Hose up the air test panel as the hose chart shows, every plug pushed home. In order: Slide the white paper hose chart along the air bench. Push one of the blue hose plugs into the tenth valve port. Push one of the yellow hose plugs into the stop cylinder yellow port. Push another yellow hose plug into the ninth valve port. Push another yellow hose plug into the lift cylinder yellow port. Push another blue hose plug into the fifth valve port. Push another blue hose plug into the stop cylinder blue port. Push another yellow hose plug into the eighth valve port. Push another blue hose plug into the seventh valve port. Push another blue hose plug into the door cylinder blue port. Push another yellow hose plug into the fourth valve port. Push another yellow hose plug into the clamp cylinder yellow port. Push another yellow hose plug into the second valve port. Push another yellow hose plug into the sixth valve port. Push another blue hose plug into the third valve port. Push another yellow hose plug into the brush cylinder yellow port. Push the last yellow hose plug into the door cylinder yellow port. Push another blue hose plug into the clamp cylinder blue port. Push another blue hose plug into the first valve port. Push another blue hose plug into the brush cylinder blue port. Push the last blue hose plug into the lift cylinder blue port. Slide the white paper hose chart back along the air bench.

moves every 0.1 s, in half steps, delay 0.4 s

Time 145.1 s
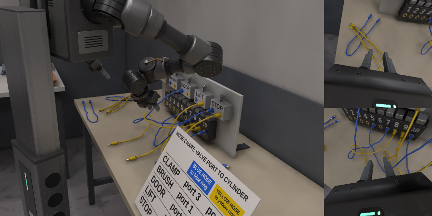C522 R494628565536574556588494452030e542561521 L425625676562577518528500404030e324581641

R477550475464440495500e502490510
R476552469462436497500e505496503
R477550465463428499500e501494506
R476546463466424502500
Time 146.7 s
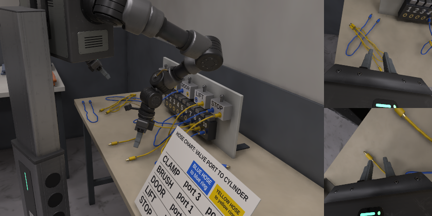C522 R475660538471595488503513599030e542556527 L425625676562577518528500404030e324581641

R494490485502472524500
R495492487501478520500
R498494492502484516500
R499494494502490510500
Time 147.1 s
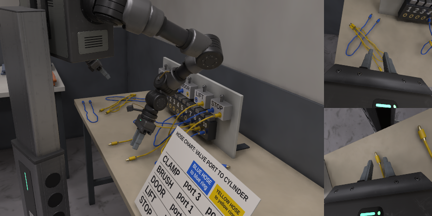C522 R473658532457587474463510592030e542555529 L425625676562577518528500404030e324581641

R500498498501494504500
hold
hold
R499526502500512500500e496528468
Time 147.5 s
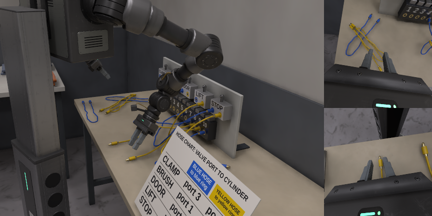C522 R472656529450580467446502584030e542555529 L425625676562577518528500404030e324581641

R499552506500520500500e490554443
R502562501500514500500e483556455
R503556497e479542482
R502538500
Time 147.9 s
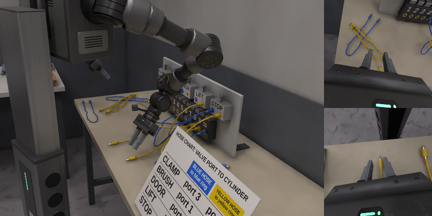C522 R472656529449579466444500583030e542555529 L425625676562577518528500404030e324581641

R499518502
R499506502
hold
R500500498500500500470
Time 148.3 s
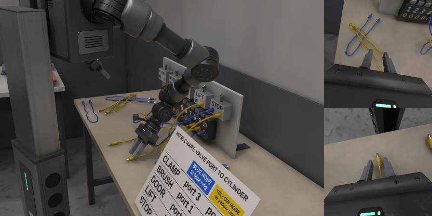C522 R472668529446579470452500588030e538566521 L425625675562577518528500404030e324581641

hold
R500500500
hold
R500500500
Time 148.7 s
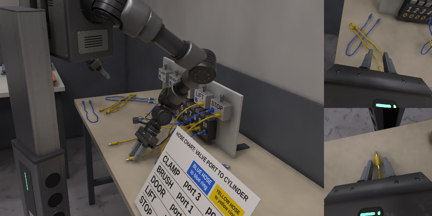C522 R472671530446579470452500588030e537568522 L425626676562577518528500404030e324581641

hold
hold
hold
R501472506500506500500
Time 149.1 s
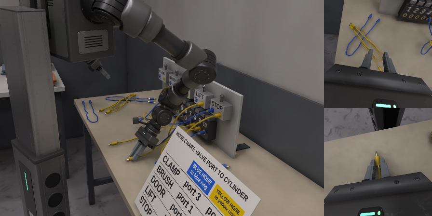C522 R472671530446579470452500588014e537568522 L425626676562577518528500404030e324581641

R504442516500516500500
R509416537500532500500
R510402555500548502500
R505406571500560502500e537450439
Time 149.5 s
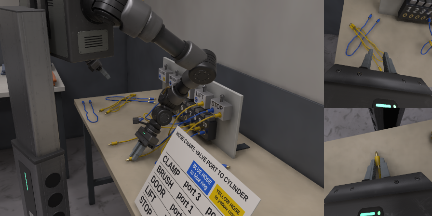C522 R472670530446579471453500588014e538566521 L425625676562577518528500404030e324581641

R498420577500566502500e525464444
R491440580500566502500
R485456582500566500500
R481468583500568500500
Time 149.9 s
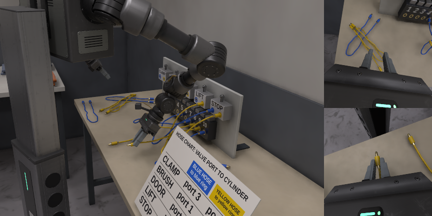C522 R474654537441579484473500596014e545558513 L425626676562577518528500404030e324581641

R479478583502568500500
R483486582502568500500
R488492583502568500500e479538514
R492498584502566500500
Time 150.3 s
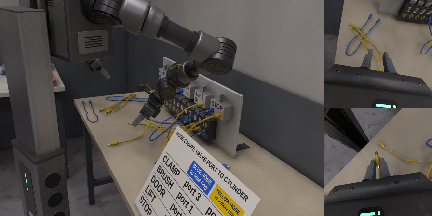C522 R472640554440579513522500597014e548554503 L425625675562577518528500404030e324581641

R496500585500566500500
R507504585500568500500
R516504583502568500500
R526506578501568498500e460542547
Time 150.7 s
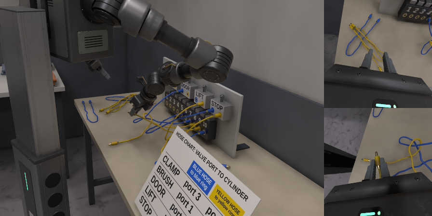C522 R469637572455579541567500574014e545561503 L425625675562577518528500404030e324581641

R533506576500566498500
R542508578500566498500
R548512577500566498500
R555514573500568498500
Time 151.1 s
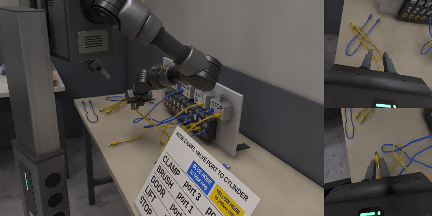C522 R470637591480579558595501532014e537572511 L425626676562577518528500404030e324581641

R560518568500568500500
R562524561500568500500
R567532555500568498500
R574542548500566498500
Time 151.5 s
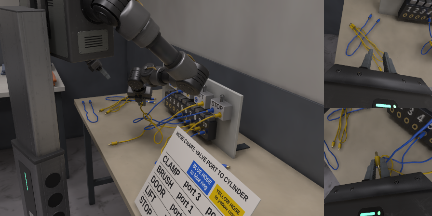C522 R481639610515579560597500476014e523583524 L425626676562577518528500404030e324581641

R578550539500564498500
R572550523500552498500
R564544511500536498500
R552532504501520498500
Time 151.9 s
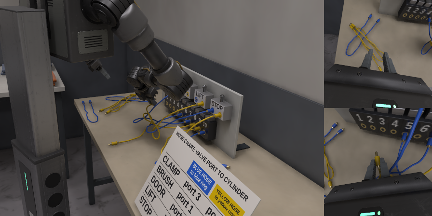C522 R493644621539579547577501436014e513587532 L425625675562577518528500404030e324581641

R537520501502510500500
R520510499
hold
hold
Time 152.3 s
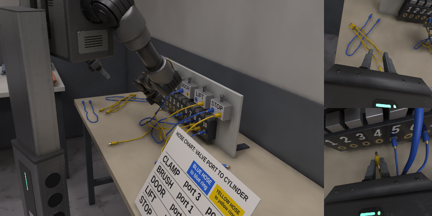C522 R509654627554579528546500411014e504588542 L425626676562577518528500404030e324581641

hold
R502502501500500498500
R507504504502500493500
R512504505504500493500
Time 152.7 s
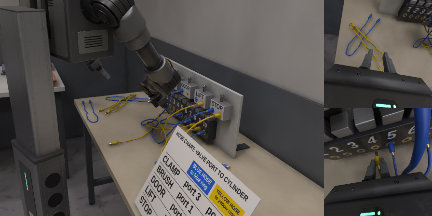C522 R514657627556579526542500409014e504587543 L425625676562577518528500404030e324581641

R512502505
R512500505
R511500503
R511498503e506492507
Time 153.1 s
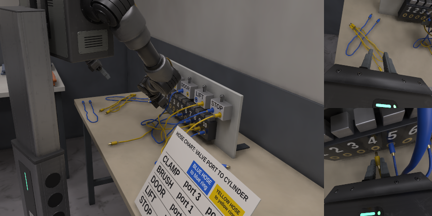C522 R515658628558577527542500409014e504587544 L425625675562577518528500404030e324581641

R512500505
R512500505
R512502505
R514502507
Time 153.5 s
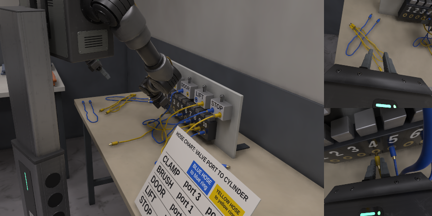C522 R517658628559576527542500409014e505586545 L425625676562577518528500404030e324581641

R516504508
R516504506
R518502506
R521502509
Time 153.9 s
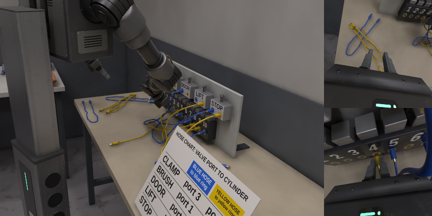C522 R519658629559576527542500409014e505584546 L425625675562577518528500404030e324581641

R523504511
hold
hold
R507502502
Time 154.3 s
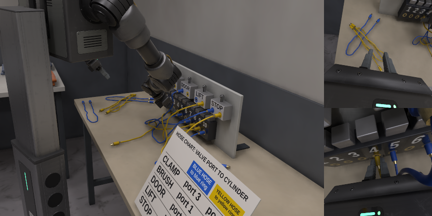C522 R520658630559576527542500409014e505584546 L424625675562576518528500404030e324581641

R502502500
R500502498
hold
hold
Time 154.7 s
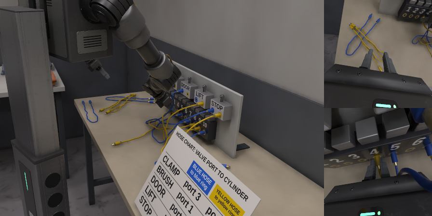C522 R520658630559576527542500409014e505584547 L424625675562576518528500404030e324581641

R500502500498500500516
hold
hold
hold
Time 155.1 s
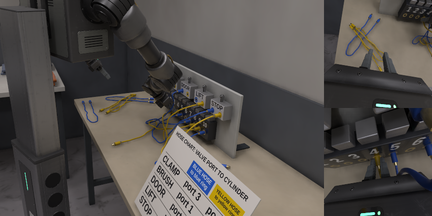C522 R520658630559576528542501409014e505584546 L425625676562577518528500404030e325581641

hold
hold
R498496499500498500500
R481482498
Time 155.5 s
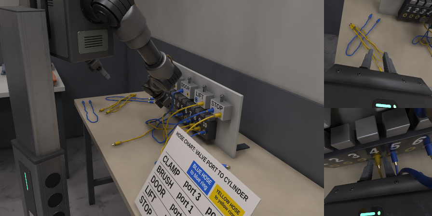C522 R520658630559576527542500409030e505584547 L425626676562577518528500404030e324581641

R461464499500496500500
R436448499500490500500
R419440495500482500500
R408440486498470500500
R409444475498460500500
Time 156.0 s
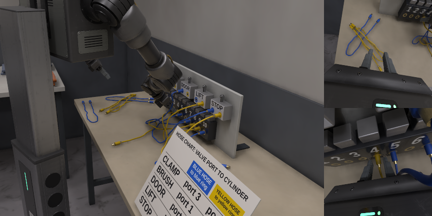C522 R519656630559576528542500409030e505584546 L425626676562577518528500404030e324581641

R417452463499450502500
R424458451498444500500
R426458442500442500500
R425458438500444500500
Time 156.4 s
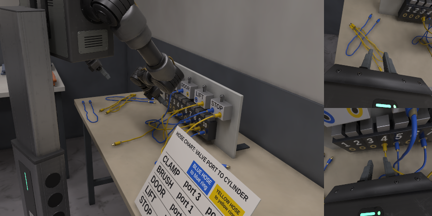C522 R502644629555576536555500416030e508585542 L425626676562577518528500404030e324581641

R429464445498452500500
R440472457498462500500
R455480468500472500500
R470484479500482500500
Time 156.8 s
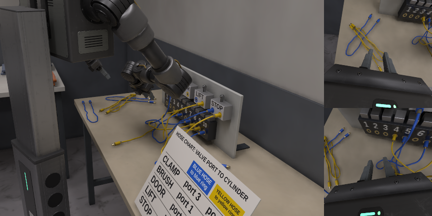C522 R485633619536576554583500444030e515586531 L425625676562577518528500404030e324581641

R485492489500490502500
hold
R500500500
hold
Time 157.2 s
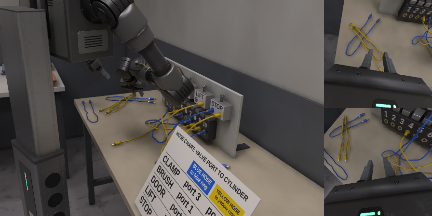C522 R472627609519576562596499471030e515590521 L425625675562577518528500404030e324581641

B500500499
B500500490
B500500473
L504500499 B500500455
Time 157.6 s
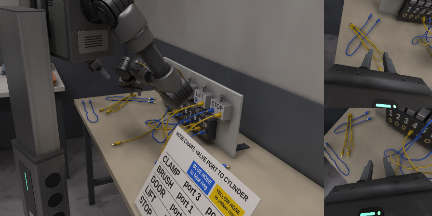C522 R470626607516576563597500475030e514592519 L425625676562577518528500404030e324581641

R505500497 B500500444
B500500441
L501498498 B500500444
B500500455
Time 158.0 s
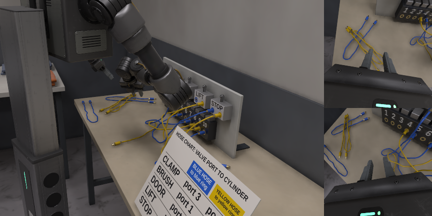C522 R474626604519576562595500470030e513592515 L432626674563576514522500403030e329581644

B500500471
hold
R497500503 L497500503
hold
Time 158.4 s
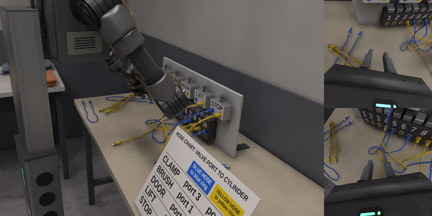C522 R486626590529576557589500454030e509592496 L458625667564577503505500400030e349581655

L498500500
hold
hold
hold
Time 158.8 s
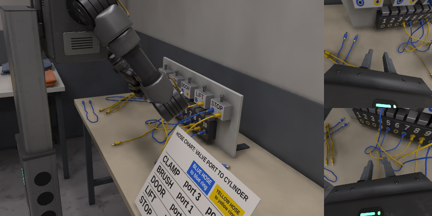C522 R487626588531576556587500451030e507592490 L462625665564577501502500400030e356581658

hold
hold
L501502504500498500500
L508508517498490500500e507502502
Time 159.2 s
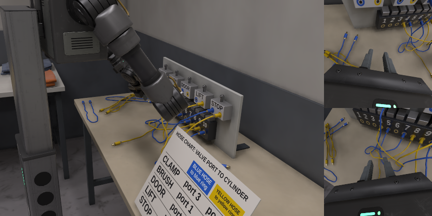C522 R487626588531576556587500451030e507592491 L461625665564577501502500400030e356581658

L519520536494478499500e517504504
L527534559490464500500e526506506
L528548582490452502500e535506508
L525560601490442502500e543506508
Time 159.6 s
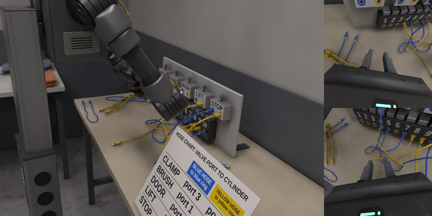C522 R487626588531576556587500451030e507592491 L462626666564577502504500400030e356581658

L516566614493434504500e548506509
L501568621497430505500e552504510
L486566625501430506500e552502512
L472558620505432505500e552500510
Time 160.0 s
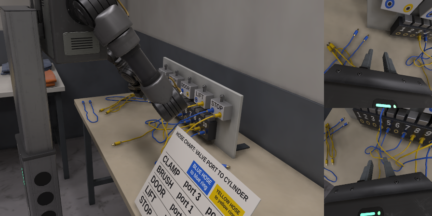C522 R487626588531576556587500451030e507592491 L467635681561578516533493406030e361582659

L463544608509438504500e548498509
L459530594511444503500e541496508
L461518576511456503500e535496508
L470508553509468504500e524496504
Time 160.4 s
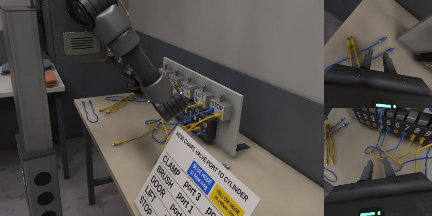C522 R487626588531576556587500451030e507592491 L467649707543580541575493434030e373583661

L482502527507482502500e513498503
L494500510
hold
hold
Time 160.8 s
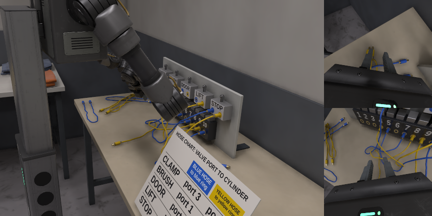C522 R487626588531576556587500451030e507592491 L459656726522578559594499466030e382582663

hold
L489524464500500500484
L480544435500498500500
L484542450
L494530483
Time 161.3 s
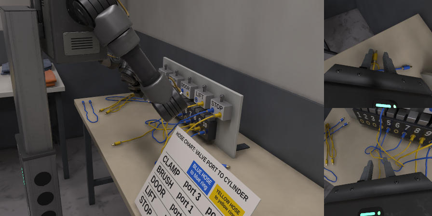C522 R487626588531576556587500451030e507592491 L457656728519577561596500471030e384582664

L500528498
L502526501
L500520502
L500512500
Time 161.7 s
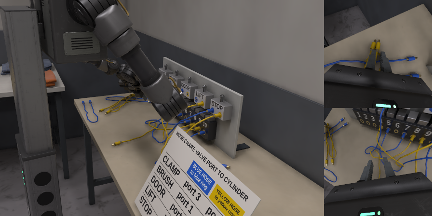C522 R487626588531576556587500451030e507592491 L455663719518577562596500471014e380585660

hold
L500500498500500500486
L498500500
hold
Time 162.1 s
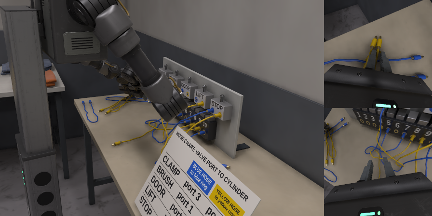C522 R487626588531576556587500451030e507592491 L455668719518577562596500471014e383587658

L502492500
L510484498500502500500
L529488493500510500500
L540494488500516500500
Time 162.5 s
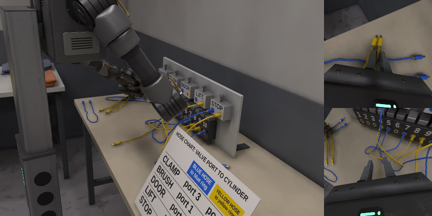C522 R487626588531576556587500451030e507592491 L454669719518577562596500471013e383587658

L531500490500512500500
L512502497500506498514
L502502500500502498511
L498500500500500500500
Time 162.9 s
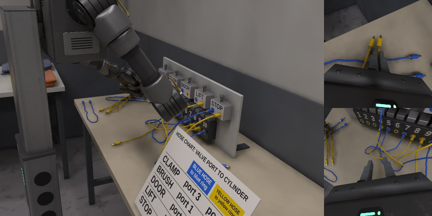C522 R487626588531576556587500451030e507592491 L458667718521577561594500467005e385586659

hold
L500496500500500500508
L502478500
L501460506500500500514e485484516
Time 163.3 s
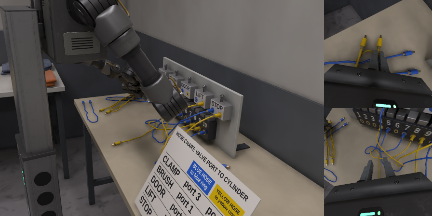C522 R487626588531576556587500451030e507592491 L461667718524577560593500463007e385586659

L510450531e501478522
L517450553e520476524
L514470540
hold
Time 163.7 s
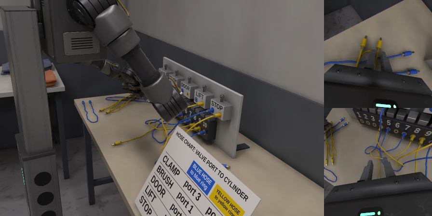C522 R487626588531576556587500451030e507592491 L461665718524577560593500463021e385586659

hold
hold
hold
hold
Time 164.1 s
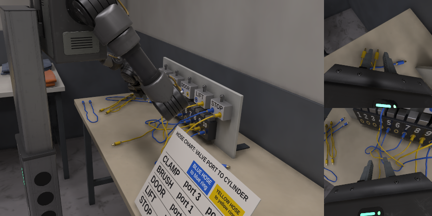C522 R487626588531576556587500451030e508591491 L464656725524577560593500463030e386582663

L501528498500506500500
L503554495500512500500
L503560495
L501554498
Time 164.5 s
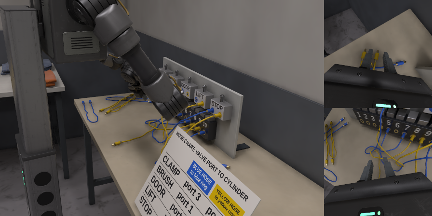C522 R487626588531576556587500451030e508591491 L464656725524577560593500463030e386582663

L501536498
L500518498
hold
hold
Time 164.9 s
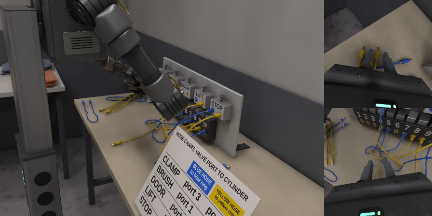C522 R487626588531576556587500451030e508591491 L464665725527577558591500458030e390584661

L500500500500500500470
L500500500
hold
hold
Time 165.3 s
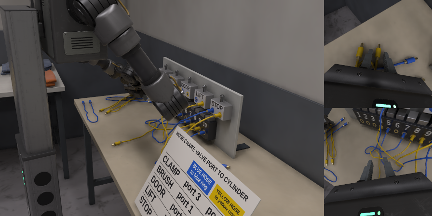C522 R487626588531576556587500451030e508591491 L464670724527577558591500458030e394585659

hold
hold
L503474495500502500500
L507446486500504500500
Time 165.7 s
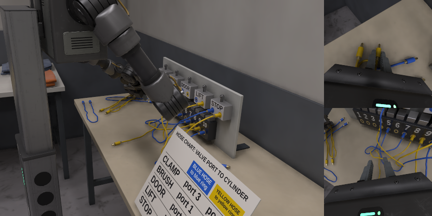C522 R487626588531576556587500451030e508591491 L464670724527577558591500458013e394585659

L515420468500512500500e443478528
L521406445500518500500e439474529
L525400426500524500500e446474524
L528402413500528500500
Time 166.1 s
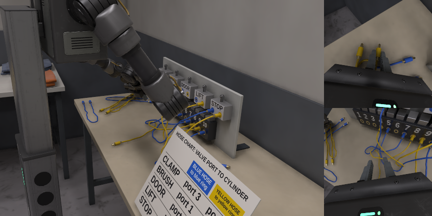C522 R487626588531576556587500451030e508591491 L465666724528577558590500457013e392585659

L528406406498530500500
L528412405498528500500
L528414405500528500500e498492507
L528418406500530500500e514494507
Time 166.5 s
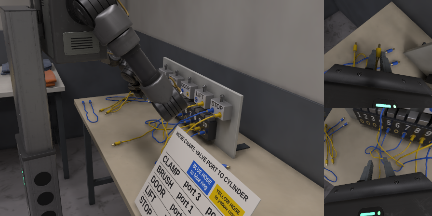C522 R487626588531576556587500451030e507592491 L469646710536576554583500444013e380580665

L530424412498530500500e532498506
L535436415498530500500e548500504
L554466425500532502500
L569498436499532502500
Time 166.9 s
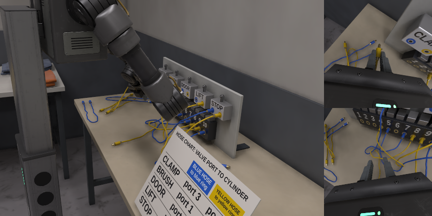C522 R487626588531576556587500451030e507591491 L475627690547576545569500428013e375577667

L564522459498524500500
L547536482500514500500
L530536495
L518528498500502498500
